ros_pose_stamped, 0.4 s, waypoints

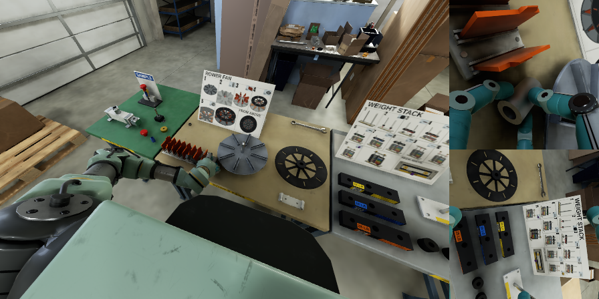R 403 -450 444, 62 26 -74, 67 -66 33, 142, tips 0 -82 147, 71 41 147, -71 41 147. L 459 222 39, 75 12 -65, 64 11 76, 24, tips 0 14 145, 20 -10 146, -21 -11 146. Base. Head 19 52. Camera 95 23 676, 57 20 -79, 33 -94 0
right_pose: {position: {x: 0.4027, y: -0.4495, z: 0.4442}, orientation: {x: 0.839, y: 0.409, z: 0.358, w: 0.022}}
right_gripper: {position: 0.1421}
right_thumb: {thumb_x: 0.0000, thumb_y: -0.0818, thumb_z: 0.1467}
right_index: {index_x: 0.0708, index_y: 0.0408, index_z: 0.1467}
right_middle: {middle_x: -0.0708, middle_y: 0.0408, middle_z: 0.1467}
left_pose: {position: {x: 0.4593, y: 0.2224, z: 0.0390}, orientation: {x: 0.588, y: 0.692, z: 0.318, w: 0.274}}
left_gripper: {position: 0.0242}
left_thumb: {thumb_x: 0.0000, thumb_y: 0.0138, thumb_z: 0.1446}
left_index: {index_x: 0.0203, index_y: -0.0102, index_z: 0.1460}
left_middle: {middle_x: -0.0211, middle_y: -0.0110, middle_z: 0.1463}
base: {forward: 0.0000, left: 0.0000, turn_left: 0.000}
head: {pan: 0.334, tilt: 0.914}

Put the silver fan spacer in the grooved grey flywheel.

right_pose: {position: {x: 0.4025, y: -0.4495, z: 0.4443}, orientation: {x: 0.839, y: 0.409, z: 0.358, w: 0.023}}
right_index: {index_x: 0.0707, index_y: 0.0407, index_z: 0.1468}
right_middle: {middle_x: -0.0707, middle_y: 0.0407, middle_z: 0.1468}
left_pose: {position: {x: 0.4539, y: 0.2229, z: 0.0951}, orientation: {x: 0.588, y: 0.691, z: 0.319, w: 0.273}}
left_gripper: {position: 0.0085}
left_thumb: {thumb_x: 0.0000, thumb_y: 0.0077, thumb_z: 0.1416}
left_index: {index_x: 0.0042, index_y: -0.0037, index_z: 0.1390}
left_middle: {middle_x: -0.0038, middle_y: -0.0038, middle_z: 0.1381}
